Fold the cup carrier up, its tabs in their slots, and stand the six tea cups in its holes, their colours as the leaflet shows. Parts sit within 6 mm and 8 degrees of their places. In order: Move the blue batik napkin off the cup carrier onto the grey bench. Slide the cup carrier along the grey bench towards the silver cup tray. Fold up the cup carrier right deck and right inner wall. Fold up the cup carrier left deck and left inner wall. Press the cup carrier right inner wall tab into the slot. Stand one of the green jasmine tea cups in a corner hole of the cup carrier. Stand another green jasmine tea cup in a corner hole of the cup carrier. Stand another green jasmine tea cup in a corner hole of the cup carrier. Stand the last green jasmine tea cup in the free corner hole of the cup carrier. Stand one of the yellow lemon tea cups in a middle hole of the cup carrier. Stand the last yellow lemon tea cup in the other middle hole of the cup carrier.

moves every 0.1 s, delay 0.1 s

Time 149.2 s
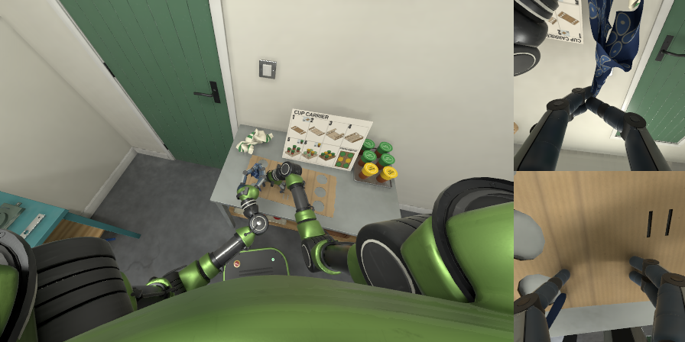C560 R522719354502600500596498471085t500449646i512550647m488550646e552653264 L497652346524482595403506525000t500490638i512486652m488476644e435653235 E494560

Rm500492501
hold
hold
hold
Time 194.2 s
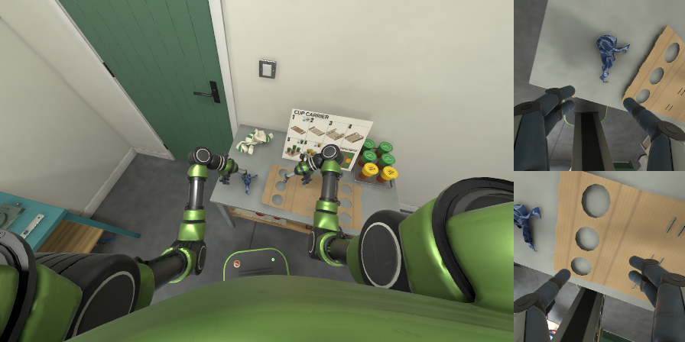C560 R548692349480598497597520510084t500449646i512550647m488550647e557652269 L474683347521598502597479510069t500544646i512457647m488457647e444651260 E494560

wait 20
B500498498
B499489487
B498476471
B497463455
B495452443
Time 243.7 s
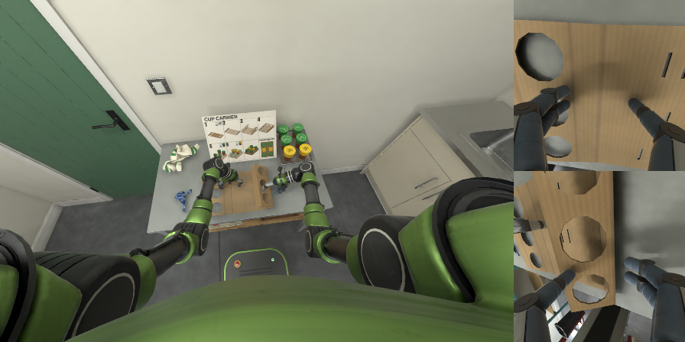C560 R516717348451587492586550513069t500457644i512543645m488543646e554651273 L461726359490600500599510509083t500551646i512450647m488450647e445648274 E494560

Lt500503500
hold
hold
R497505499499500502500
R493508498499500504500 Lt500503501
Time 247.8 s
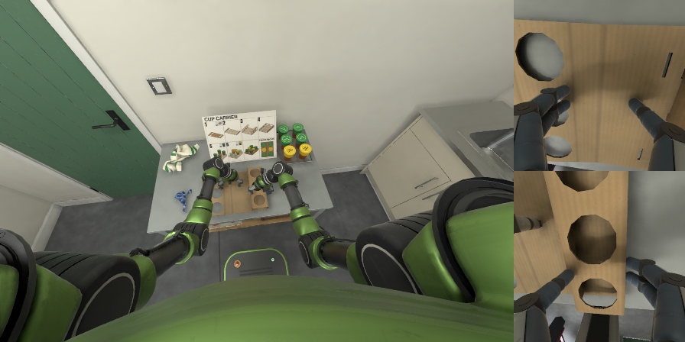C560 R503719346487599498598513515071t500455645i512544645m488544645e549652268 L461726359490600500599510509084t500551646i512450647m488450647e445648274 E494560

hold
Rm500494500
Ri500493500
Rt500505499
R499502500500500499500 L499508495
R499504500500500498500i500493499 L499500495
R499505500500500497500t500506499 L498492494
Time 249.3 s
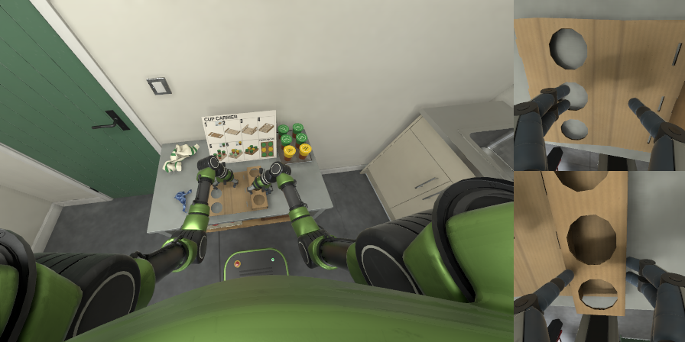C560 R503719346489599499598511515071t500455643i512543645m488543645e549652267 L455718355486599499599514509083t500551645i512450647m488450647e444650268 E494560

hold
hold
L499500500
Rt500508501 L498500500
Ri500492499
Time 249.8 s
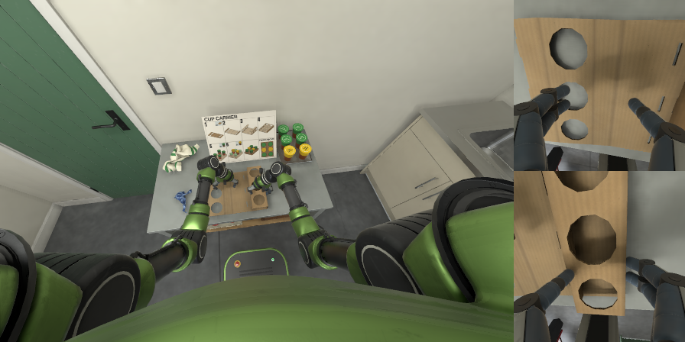C560 R503719346488599499598512515071t500455644i512543645m488543645e549652267 L455718355486599499599514509083t500551645i512450647m488450647e444650269 E494560

Rm500493500 L498501500
hold
Rt500509501
hold
hold
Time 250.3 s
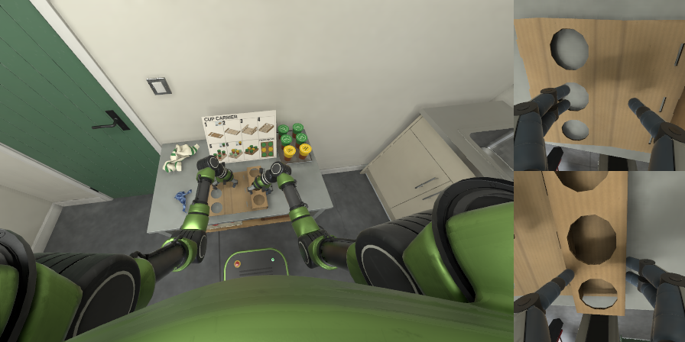C560 R503719346488599499598512515071t500455644i512543645m488543645e549652267 L454718355486599499599514509083t500551645i512450647m488450647e443649269 E494560

Ri500491499 L484496487501498493500t500493498i500506499m500507498
L468493474502496486500t500488492i500511493m500512492
Rt500509500 L453494463502495480500t500487489i500511490m500513489
L447498460502495479500t500489488i500511488m500510489
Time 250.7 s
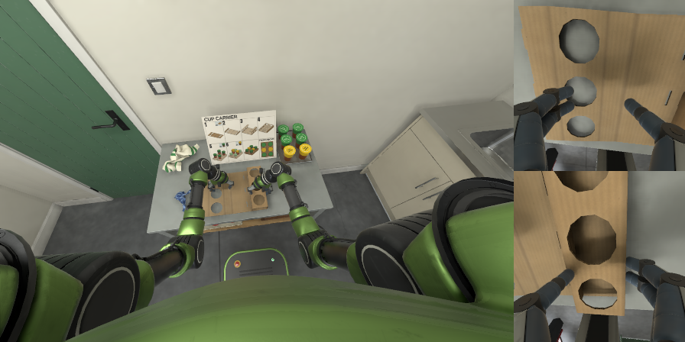C560 R503719346488599499598512515071t500455645i512543645m488543645e549652267 L446717348499600500599501513061t500540639i512461641m488462640e440651261 E494560

L445508462502497482500t500494499i500504499m500504499
L449516466502498486500t500498497i500502497m500501497
Rm500492499 L461524474502499489500t500496498i500502499m500502499
L474527482501500492500t500488494i500510496m500509496
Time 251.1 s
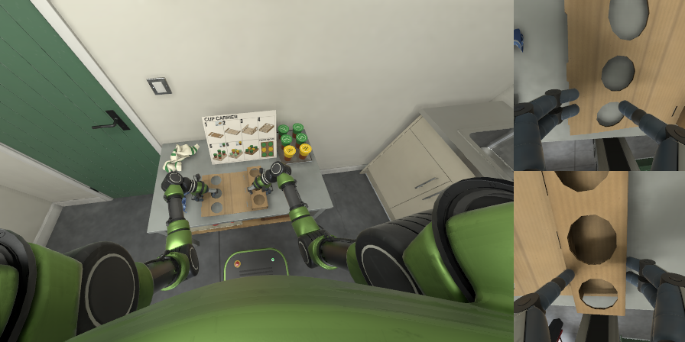C560 R503719346488599499598512515071t500456644i512544645m488544645e549652268 L429721337519598503597481515050t500533633i512466636m488467635e437652255 E494560

Rt500509500 L488526491500500495500t500500499i500500499m500499500
L498523497500500497500t500495498i500504498m500504498
Ri500490499 L507515500t500506498i500497496m500497497
L511507502t500504498
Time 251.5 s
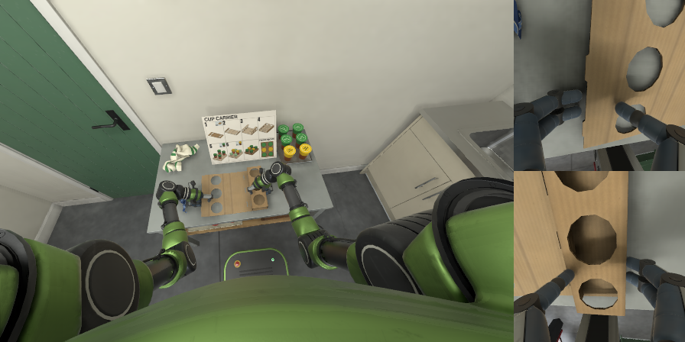C560 R503719346488599499598512515071t500456644i512544645m488544645e549652268 L427728334524597504596476515041t500528631i512470634m488470633e435652257 E494560

Rt500510501 L514502502
Rm500491500 L514501502
L514500502
L513500502
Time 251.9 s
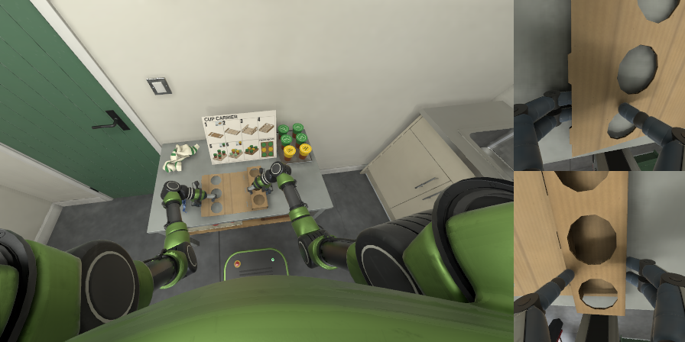C560 R503719346488599499598512515071t500455644i512544645m488543645e549652268 L431729335524597504596476515048t500533629i512468631m488468631e436652257 E494560

L509500501
Rm500491499
Ri500489499 L502500500
hold
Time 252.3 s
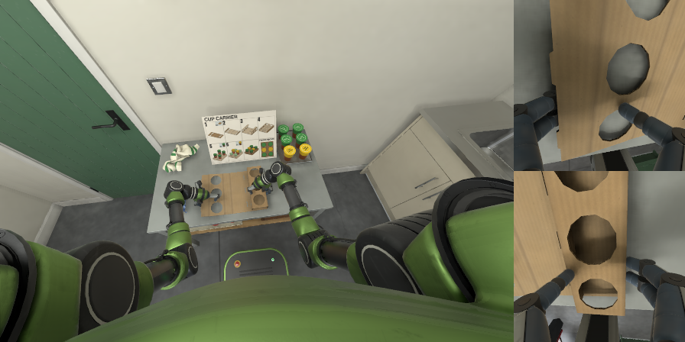C560 R503719346488599499598512515071t500456644i512543645m488543645e549652268 L435729336524597504596476515048t500533629i512468631m488467631e437652256 E494560

hold
Li500501500
Lm500501500
Rt500511500
L501500499
hold
Li500501500
Rm500490499 Lm500502500
hold
Ri500488499
Lm500502499
L501501500499500505500i500502500
L501503500498500514500
L501505500497500522500
L501507500496500526500
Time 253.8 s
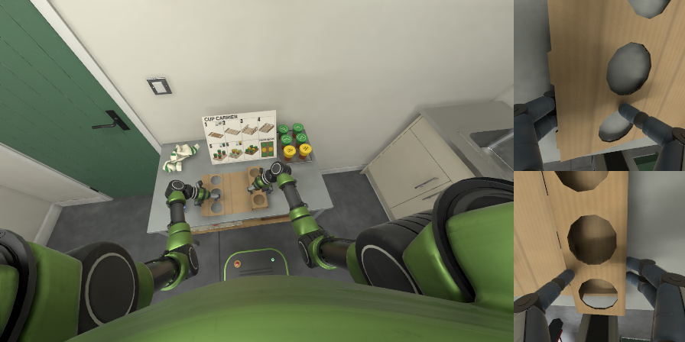C560 R503719346488599499598512515071t500456644i512543645m488543645e549652268 L435730336515599502598485515048t500533629i512468631m488468630e439652254 E494560

Rt500511500 L501507500496500526500m500502500
L501504499496500525500
Rm500490499 L502502500496500524500t500501504
Rt500512500i500488499m500490499 L504501500496500523500t500502505i500503498
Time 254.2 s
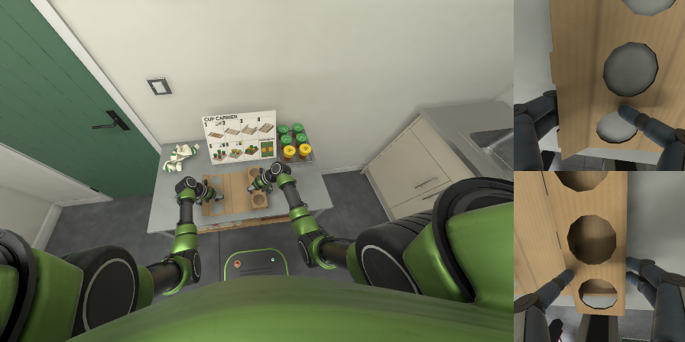C560 R502719347488599499598512515071t500455644i512543645m488543645e549652268 L434730336492600499598508515048t500532626i512467632m488466632e440653253 E494560

L504501500497500519500t500503506i500504497m500504497
Lt500505507m500505497
Lt500508507i500505496m500505496
Rt500513500 Lt500510507m500506496
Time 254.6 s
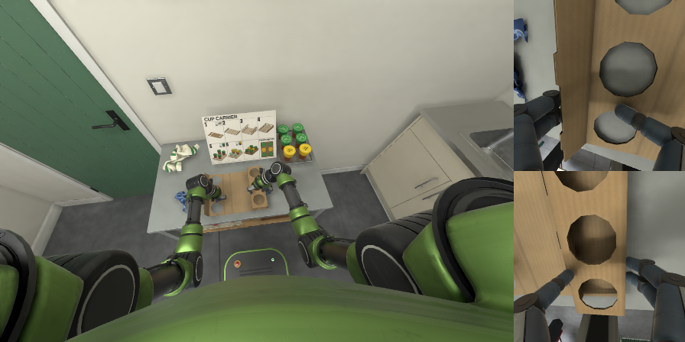C560 R502719347488599499598512515071t500455644i512543645m488543645e549652268 L436729336473596496595527515044t500527627i512466632m488466632e442653252 E494560

Lt500511506i500505496
Lt500511506
Lt500511505i500504497m500505497
Lt500512505
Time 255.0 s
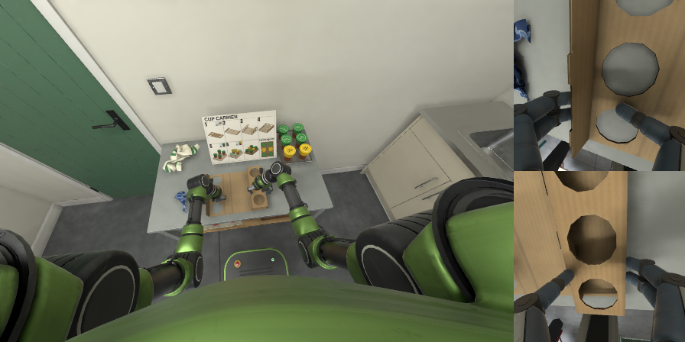C560 R503719347488599499598512515071t500455644i512543645m488543645e549652268 L435729336472596496595528515045t500529629i512468630m488468631e442653252 E494560

Lt500512505i500504498
Lt500513505
Lm500504498
L505504500499499504500t500514504i500503499
L510503501t500515504
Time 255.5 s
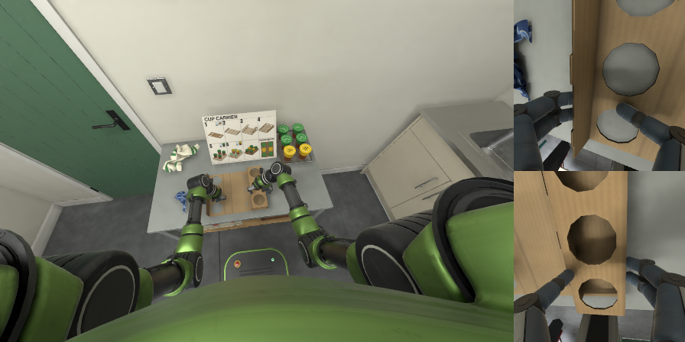C560 R503719347488599499598512515071t500455644i512543645m488543645e549652268 L435729336472596496595529515044t500530630i512469630m488469630e442653252 E494560

Rt500513500 L516502502499500502500m500504499
L519502502500500498500t500516504i500503499
Rt500513501i500487499 L521503502501500493500t500516504m500504499
Rm500489500 L521504503502500488500t500515503
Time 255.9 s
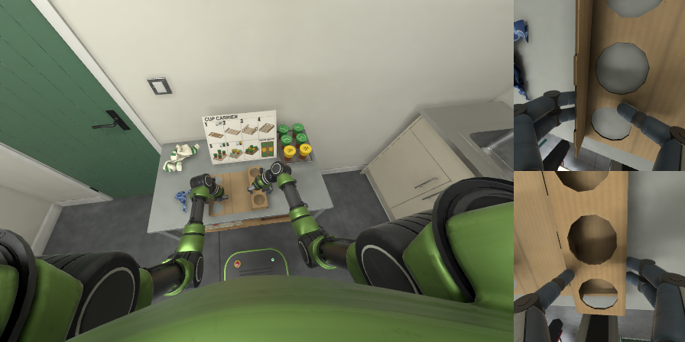C560 R503719347488599499598512515071t500456644i512544645m488544645e549652268 L439728337472596495595529515047t500532630i512468630m488468630e443653252 E494560

L520507502502500483500i500504499
L517509502503500479500t500509501
Rt500513500m500488499 L512508501503500483500t500504500
L506506501502500490500t500501500i500504500
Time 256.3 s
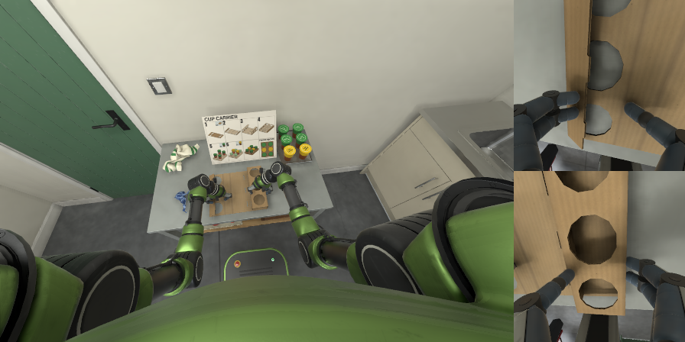C560 R503719347488599499598512515071t500456645i512543645m488543646e549652268 L446729338493600499599507516056t500542632i512468630m488468630e442653252 E494560

Lt500495501i500502501m500502501
L501503500t500490499m500501501
Ri500487498 Lt500488497i500502500
Rt500514499 Lt500491497
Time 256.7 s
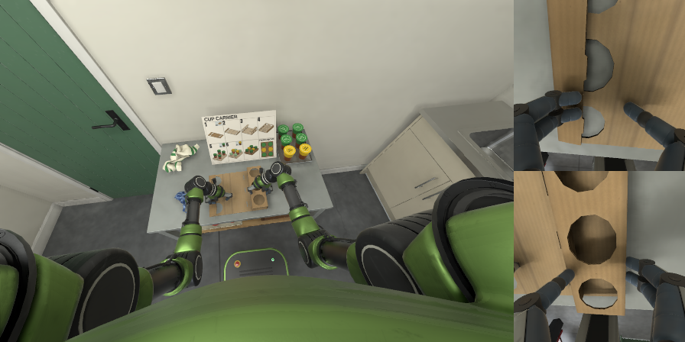C560 R503719346488599499598512515071t500456645i512543645m488543646e549652268 L447730338499600500599501516051t500539632i512470630m488471630e442653252 E494560

Lt500499498i500498501m500497501
hold
Li500497502m500496502
Rm500489498 Li500497502m500496502
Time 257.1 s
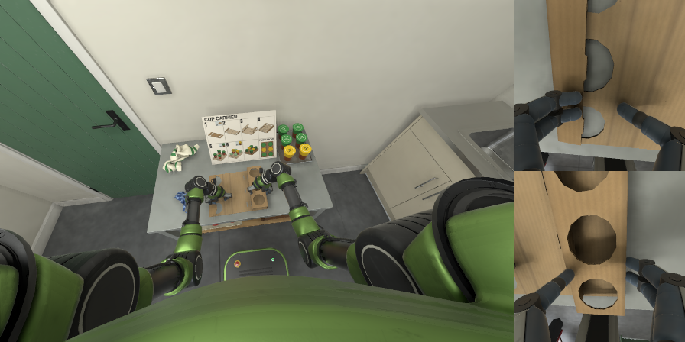C560 R503719346488599499598512515071t500455644i512543645m488543646e549652268 L447730338498600500599502516045t500532629i512470630m488470629e442653252 E494560

L497500499499500502500i500497502m500496502
L491495498499500507500i500497502m500496502
L484489497499500507500i500497501
L478485497500500497500i500497501
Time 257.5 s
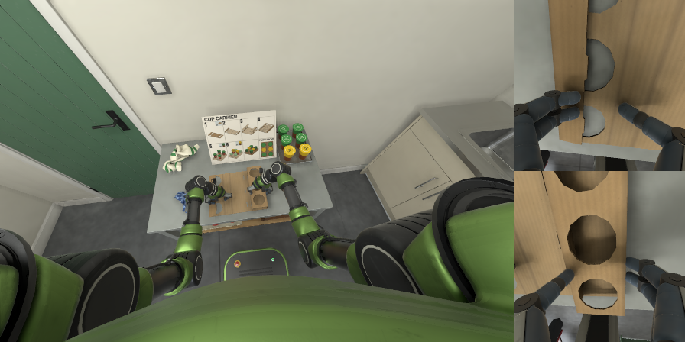C560 R503719346488599499598512515071t500455644i512543645m488543645e549652268 L446729337494600499599506516048t500533629i512468631m488467631e442653251 E494560

L474485498502500486500
Rt500515499 L473491501503500478500m500501499
L476496509504500478500i500502499m500502499
Ri500487499 L480500522503500483500
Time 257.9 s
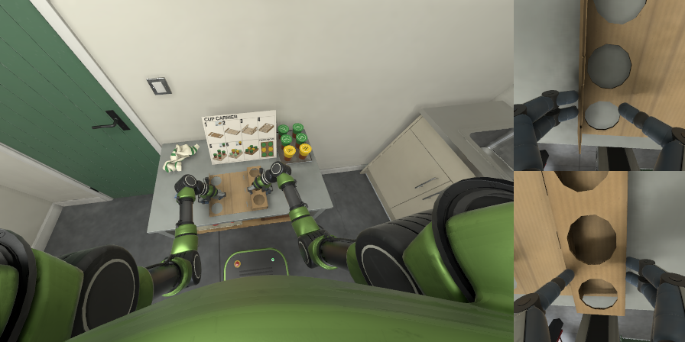C560 R503719346488599499598512515071t500455644i512543645m488543645e549652268 L439725337506600501599494516050t500533629i512466632m488466632e440653252 E494560

Rm500488499 L485501534502500489500
L489502543501500494500
Ri500486499 L493504543500500497500
L496509536
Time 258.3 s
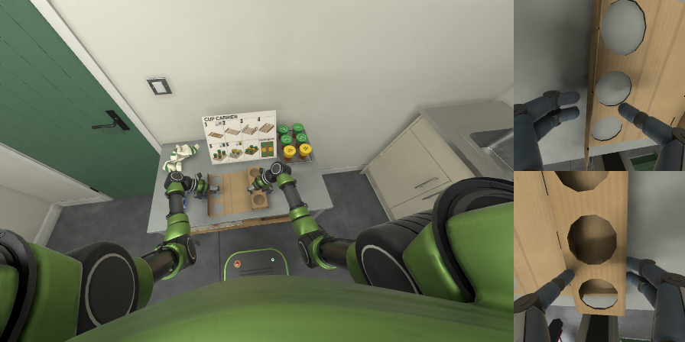C560 R503719346488599499598512515071t500456644i512543645m488543645e549652268 L433725349523597504596477515048t500533629i512467631m488467631e432649270 E494560

L499512524
Rt500515500 L501509512
Rm500488500
L500501501
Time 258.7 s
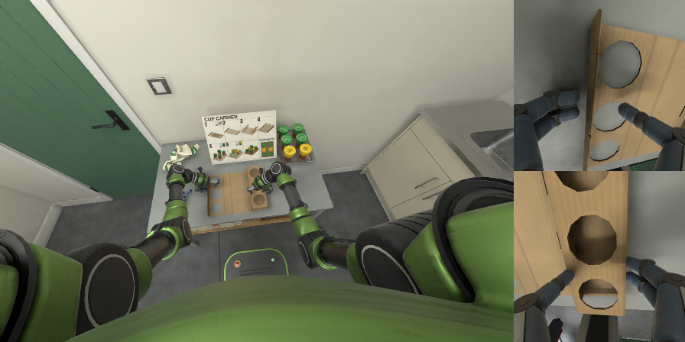C560 R503719346488599499598512515071t500456644i512543645m488543645e549652267 L433728356524597503596476515048t500533629i512468631m488467631e430645277 E494560

hold
hold
Rm500488499 L496499499499500506500t500498500i500503500m500503500
Rt500516500 L493498499498500513500t500495500i500505500m500505500
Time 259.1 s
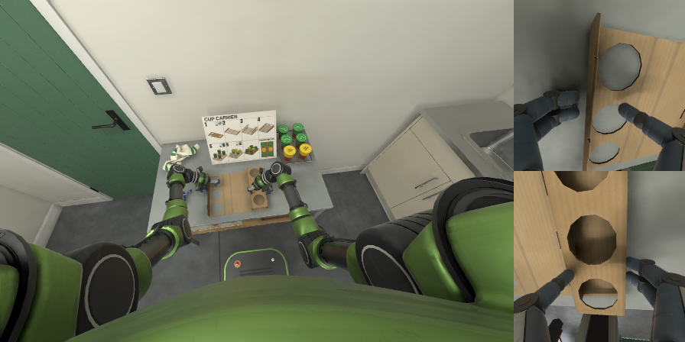C560 R503719346488599499598512515071t500455644i512543645m488543645e549652267 L432729357522597503596478515047t500533629i512468631m488468631e430645277 E494560

L491497498497500518500i500505500m500505500
L491496498497500519500t500495500i500505500m500505500
L494497499498500513500t500495500i500505500m500505500
L497498499499500507500t500495500i500505500m500505500
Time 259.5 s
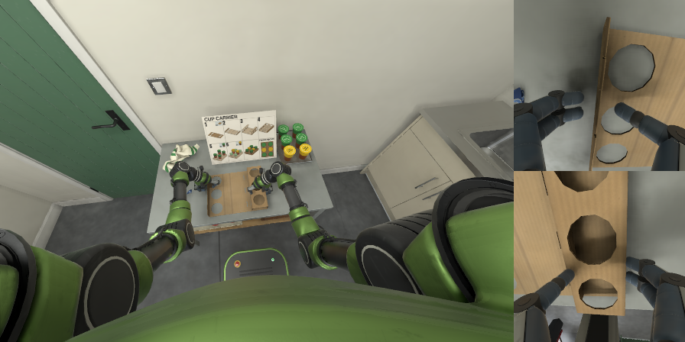C560 R503719346488599499598512515071t500455644i512543645m488543645e549652267 L429728356502600500599498515035t500526629i512474631m488474631e433647274 E494560

Lt500495500i500505500m500505500
L499500500t500495500i500505500m500505500
Lt500495500i500505500m500505500
Ri500486498 Lt500495500i500505500m500505500
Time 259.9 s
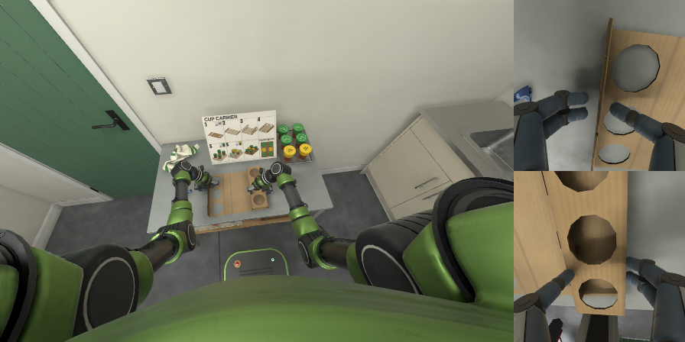C560 R503719346488599499598512515071t500456644i512543645m488543645e549652267 L429727356500600500599500516025t500521629i512479631m488479631e434647274 E494560

Lt500495500i500505500m500505500
Lt500495500i500505500m500505500
Rm500487498 Lt500495500i500505500m500505500
Lt500495500i500505500m500505500
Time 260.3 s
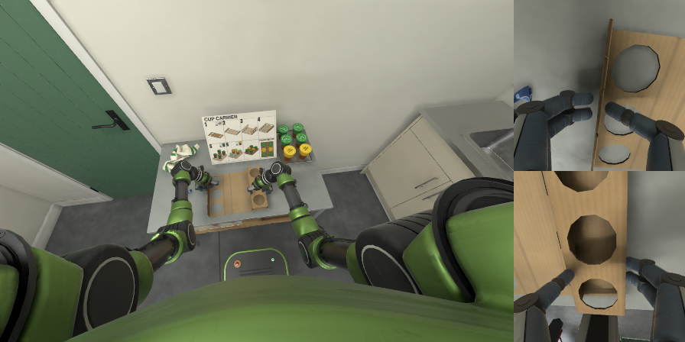C560 R503719346488599499598512515071t500456644i512543645m488543645e549652267 L428728356500600500599500516013t500515629i512485631m488485631e434647274 E494560

Rt500517499 Lt500495500i500505500m500505500
Ri500486498 Lt500495500i500505500m500505500
Lt500495500i500505500m500505500
Lt500495500i500505500m500505500
